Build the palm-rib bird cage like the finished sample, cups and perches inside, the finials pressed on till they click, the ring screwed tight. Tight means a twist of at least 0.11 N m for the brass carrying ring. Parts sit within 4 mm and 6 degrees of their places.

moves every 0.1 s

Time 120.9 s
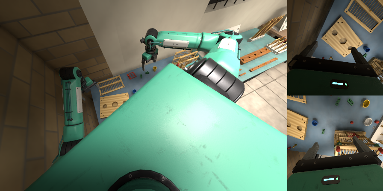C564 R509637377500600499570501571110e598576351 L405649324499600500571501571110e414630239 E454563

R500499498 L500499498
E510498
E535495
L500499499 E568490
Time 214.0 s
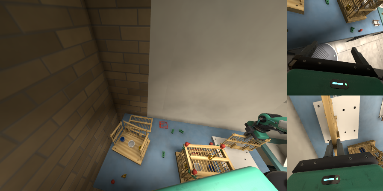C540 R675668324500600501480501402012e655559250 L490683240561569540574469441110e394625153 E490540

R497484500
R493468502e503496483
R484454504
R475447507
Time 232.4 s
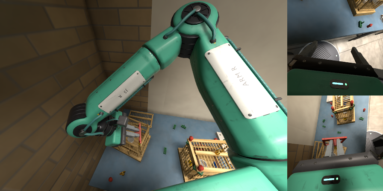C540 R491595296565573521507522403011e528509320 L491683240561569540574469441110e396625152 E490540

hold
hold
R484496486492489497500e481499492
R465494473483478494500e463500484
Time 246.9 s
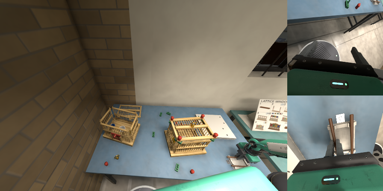C540 R665698304500600500493500400008e655564255 L490683240561569540574469441110e395625152 E490540

R499473499e504488479 Le501501500
R499476499
R499486498
hold
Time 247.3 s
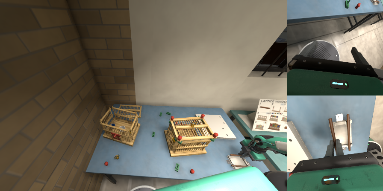C540 R665689304500600500493500400008e656560248 L490683240561569540574469441110e395625153 E490540

R500499500
hold
hold
hold
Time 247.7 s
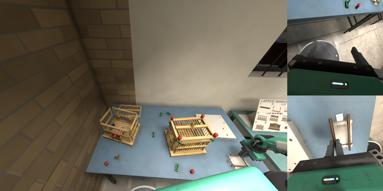C540 R665689304500600500493500400008e656560248 L490683240561569540574469441110e395625153 E490540

R496484500500495500500
R492468500500489500500
R483455501500486500500
R473447503500485500500
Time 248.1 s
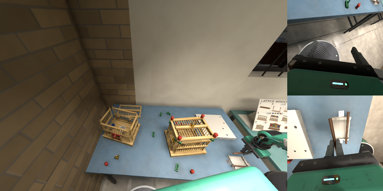C540 R660674304500600500510500400008e656555239 L490683240561569540574469441110e394625153 E490540

R466445505499486500500e498487471
R461449506499487500500e498492476
R456452507500488501500e498495481
R452454508500490501500e499495488
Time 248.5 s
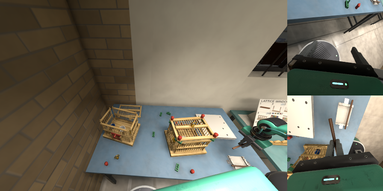C540 R643651307500600501529500404008e655550227 L491683240561569540574469441110e395625153 E490540

R450457507499491501500e499500497
R448460508499492501500e501502502
R446463508500492501500e501507509
R444465510500492500500
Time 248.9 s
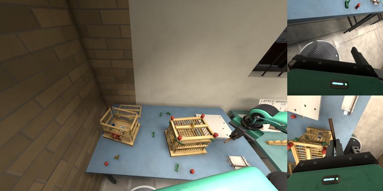C540 R621634310500600500541500409008e655551228 L491683240561569540574469441110e395625153 E490540

R441470510500493500500
R439473510500493501500
R437479510499493501500
R437485511499493501500
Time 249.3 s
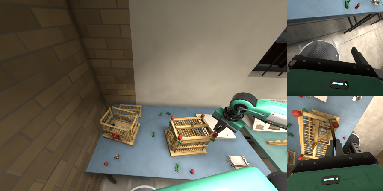C540 R595623315501600500551500414008e656555243 L491682240561569540574469441110e395625153 E490540

R435491513500493501500
R435497513500493501500
R435502513500492500500e479520572
R436506514500492500500e471518572
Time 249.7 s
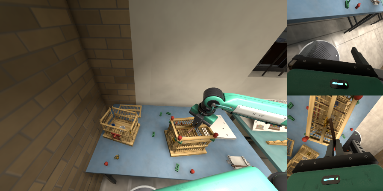C540 R567623321501600500560499420008e650565273 L491683240560569540574469441110e395625152 E490540

R437509515500492501500
R437511516500491501500
R438512516501491500500
R438513516501491500500
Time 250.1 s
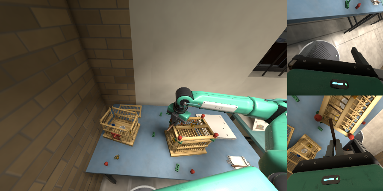C540 R540628329501600500570499429008e632573302 L491683240561569540574469441110e395625152 E490540

R439513517500490501500e448515547
R440513518500490501500e446511542
R441513518501490500500
R440513518501489500500
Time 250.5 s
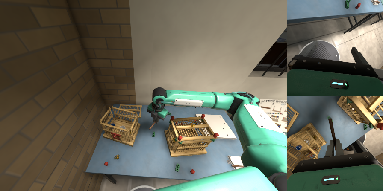C540 R514634337501600499581499441008e609579322 L491682240561569540574469441110e396625152 E490540

R440513519501489501500
R441514520501489501500
R442513520501489501500
R442513520501488501500
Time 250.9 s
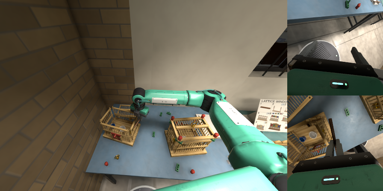C540 R488640346500600499589499455008e583584332 L491682240561569540574469441110e396625152 E490540

R442514521501488500500
R446514520501489500500
R458512516501492501500
R472509511501494501500
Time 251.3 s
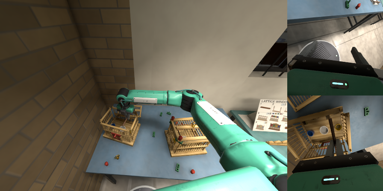C540 R467646354501600499595499468008e559586335 L491682240561569540574469441110e396625152 E490540

R487505506
hold
hold
hold
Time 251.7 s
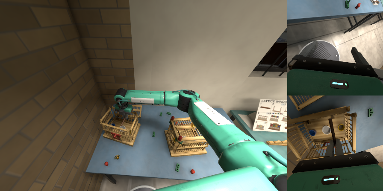C540 R464647355500600500595500470008e555586335 L491682240561569540574469441110e396625152 E490540

hold
hold
R502499499
R503499499
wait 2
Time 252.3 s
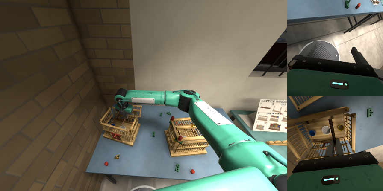C540 R465647355500600500595500470008e555586335 L491682240561569540574469441110e396625152 E490540

hold
R500500500
R500502500
R500508500
R501514499
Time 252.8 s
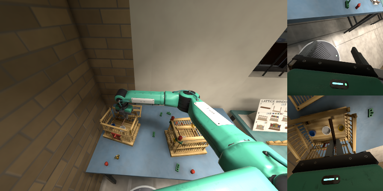C540 R464649355500600500595500470008e555587335 L491682240561569540574469441110e396625152 E490540

R501517499
R501518499
R501519499
R501520499
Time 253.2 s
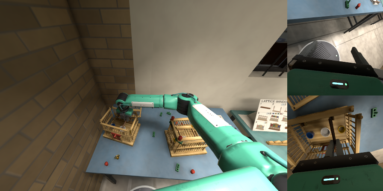C540 R464657355500600500595500470008e554591334 L491682240561569540574469441110e396625152 E490540

R501523499500499500500
R501524499
R501521499
R501518499
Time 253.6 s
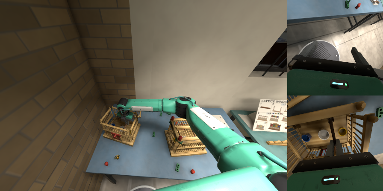C540 R465668355500600499596499471008e553596332 L491682240561569540574469441110e396625152 E490540

R501514499
R501510499
R501508499
R501508499
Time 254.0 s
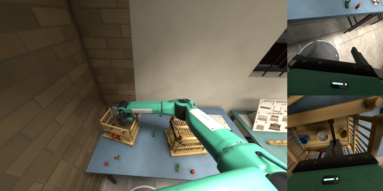C540 R464673355500600499596500471008e552598331 L491682240561569540574469441110e396625152 E490540

R501505499
hold
hold
R501501499500500500514
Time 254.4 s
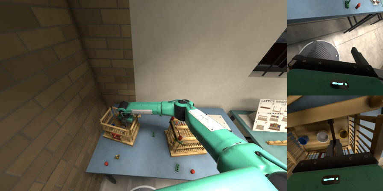C540 R464674355500600500596500471009e552599331 L491682240561569540574469441110e396625152 E490540

R501501499500500500512
hold
hold
R501490499
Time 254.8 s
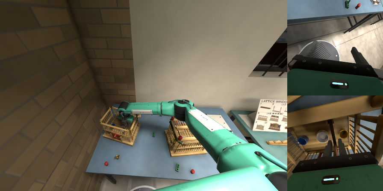C540 R464674355500600499596500471020e552599331 L491682240561569540574469441110e396625152 E490540

R501476500
R500463500
R500455499
R500451499
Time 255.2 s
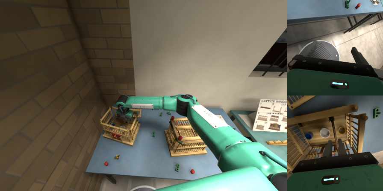C540 R464658355500600500596500471020e554592333 L491682240561569540574469441110e396625152 E490540

R501451499
R507453497500501500500
R519458493500502500500
R534465488499503500500
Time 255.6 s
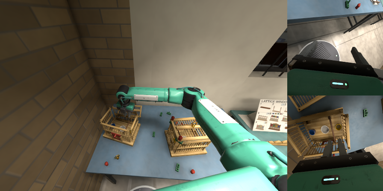C540 R470639353500600500595500469020e560582336 L491682240561569540574469441110e396625152 E490540

R548472484499505500500
R557478480500506500500
R561483479500506500500
R560487478499507500500
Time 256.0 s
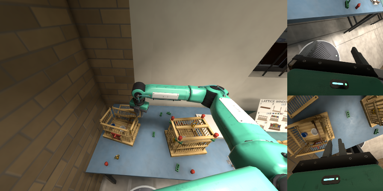C540 R494630345500600501592501461020e583578333 L491682240561569540574469441110e396625152 E490540

R559490477499508500500
R560492477499508499500
R561493476499509499500
R560494475499510500500
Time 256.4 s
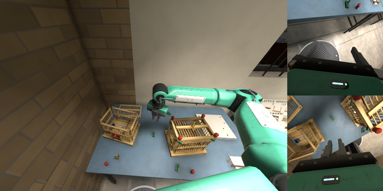C540 R520626335500600500586501449020e609575323 L491682240561569540574469441110e396625152 E490540

R560496475499510500500
R560497474499511499504
R559498473499513499500
R558500472500515500500
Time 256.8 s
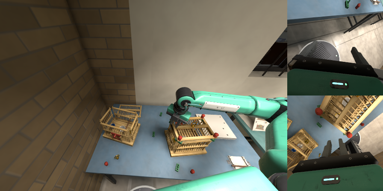C540 R546625323500600500575500434024e633572303 L491682240561569540574469441110e395625152 E490540

R558502470500517500500
R557504470499518499500
R557507470499520499500
R556510472500520499500
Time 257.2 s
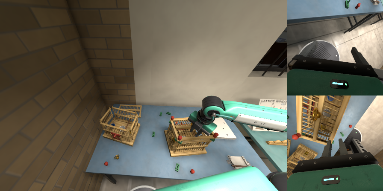C540 R570628311500600500554500416024e651565272 L491682240561569540574469441110e395625152 E490540

R556514473500520500500
R556518475500519500500
R556520479500517499500e506474435
R557522483500515499500e500478445
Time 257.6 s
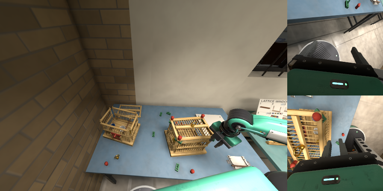C540 R595637301500600500528500404024e656554240 L491683240561569540574469441110e395625153 E490540

R557523486500513499500e497481455
R557524487500512499500
R556525489500510500500
R556527490500509500500
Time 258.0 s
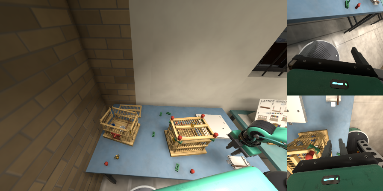C540 R621648296499600500511500401024e654546224 L491683240561569540574469441110e395625153 E490540

R555528492500508499500e498497492
R554529493500508499500e500500497
R553531494500507499500e501505505
R551535495500506499500
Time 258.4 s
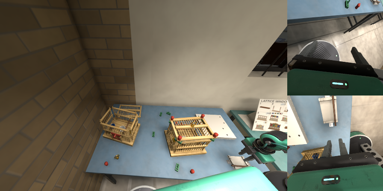C540 R644662293499600500500500400024e654545223 L491682240561569540574469441110e395625153 E490540

R549538496500505499500
R545541496500504499500
R538546496500504499500
R527544498
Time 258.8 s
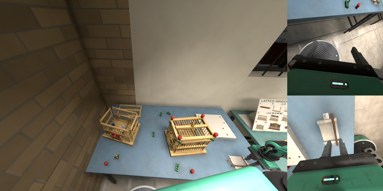C540 R663682291500600500493500400024e656551234 L490682240561569540574469441110e395625153 E490540

R514536499
R504523500
R500509500
hold
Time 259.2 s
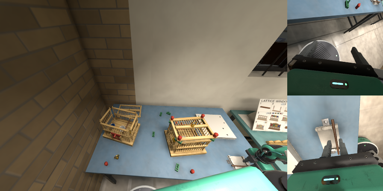C540 R665691291500600500493500400024e656556243 L490682240561569540574469441110e395625152 E490540

hold
hold
hold
hold
R497499500
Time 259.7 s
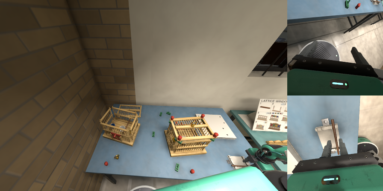C540 R665691291500600500493500400024e656556244 L490682240561569540574469441110e395625152 E490540

hold
hold
hold
R497508499
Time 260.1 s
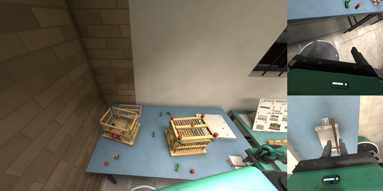C540 R665691291500600500493500400024e656556244 L490682240561569540574469441110e395625153 E490540

R496518498
R497522499
R499519500
R499510500
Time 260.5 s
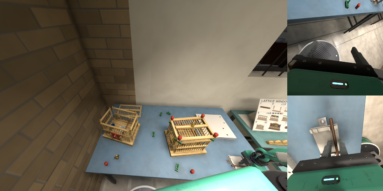C540 R664700291500600500493500400024e655561251 L490682240561569540574469441110e395625152 E490540

R499502499
hold
R499499499500500500476
R499499500
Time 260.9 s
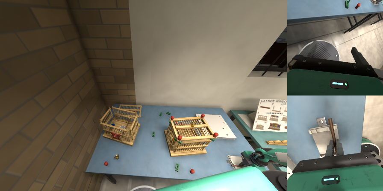C540 R664701290500600500493500400008e655561252 L490682240561569540574469441110e395625153 E490540

hold
hold
R499497500
R499487500
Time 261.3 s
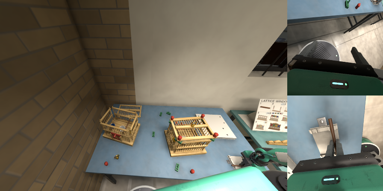C540 R664700291500600500493500400008e655561252 L490682240561569540574469441110e395625152 E490540

R499477499
R499474499
R499476499
R499485499
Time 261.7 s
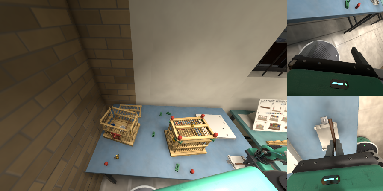C540 R664690291500600500493500400008e656556244 L490682240561569540574469441110e395625153 E490540

hold
hold
hold
R496485500500501500500
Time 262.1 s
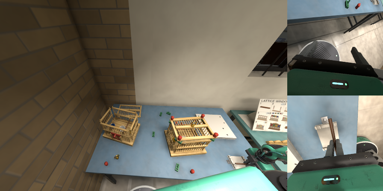C540 R664689290500600499493499400008e656555242 L490682240561569540574469441110e395625152 E490540

R492468501
R482454502
R471448503500501500500e496478465
R462448504500502500500e495482468
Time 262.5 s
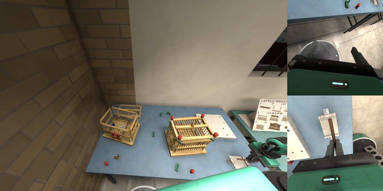C540 R655668292501600500491500400008e655546230 L490682240561569540574469441110e395625153 E490540

R456451506500503501500e495486474
R453456508500503501500e496490483
R450459509500504501500e497494489
R447462510500504501500e499499496
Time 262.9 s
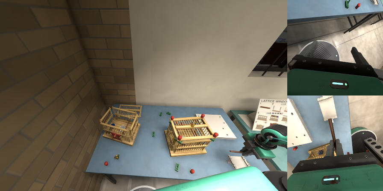C540 R634649295500600500486500401008e653542221 L491682240561569540574469441110e395625153 E490540

R445465511500504501500e501503503
R442468513500505501500e503509513
R442471514500506501500e505513520
R441473515500507501500e506517529
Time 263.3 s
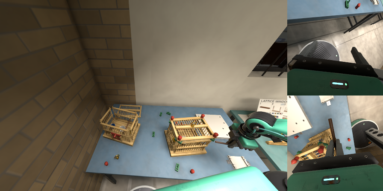C540 R610636301500600500478500402008e654545226 L491683240561569540574469441110e395625153 E490540

R440476515500507501500
R438479516500507500500
R438482518500508500500
R437485520500509501500
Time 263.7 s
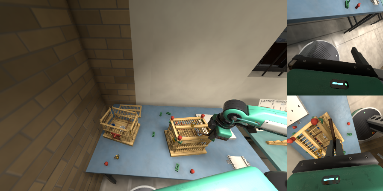C540 R584627308500600500467500406008e656556248 L491683240561569540574469441110e395625153 E490540

R438489520500510501500
R438491520500510501500
R438493521500511500500e468527578
R438496522500512500500
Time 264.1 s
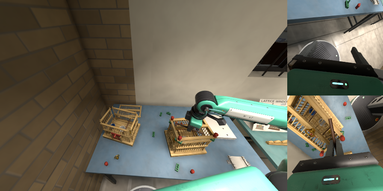C540 R557624318500600500452500412008e646569281 L491683240560569540574469441110e395625152 E490540

R438498523500512500500
R439500522500512501500
R439501523500513501500
R440503523501514500500e443512549
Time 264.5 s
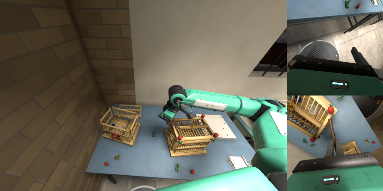C540 R531624329500600499436499423008e625579309 L491683240561569540574469441110e395625152 E490540

R441505523501514500500
R440507524501514501500
R441508524501515501500
R442509524501516500500
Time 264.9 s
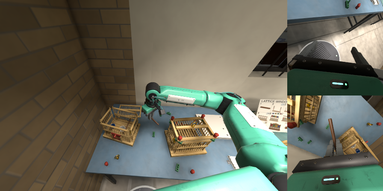C540 R505627340500600499420500439008e600583326 L491683240561569540574469441110e396625152 E490540

R442511524501516500500
R442512524501517501500
R443513523501518501500
R444514522501519501500
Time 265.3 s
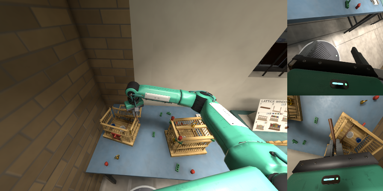C540 R480633350500600499407500463008e574587333 L491683240561569540574469441110e396625152 E490540

R443515522501521501500
R443517521501523501500
R443518520501525500500
R444520517501527500500
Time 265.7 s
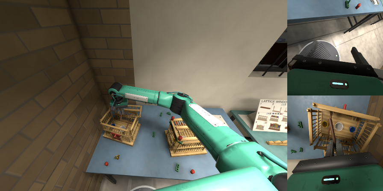C540 R454640360501600498400501498008e546590333 L491683240561569540574469441110e396625152 E490540

R447520514502527501500
R459519509502523501500
R474516505502517501500
R490509503501509501500
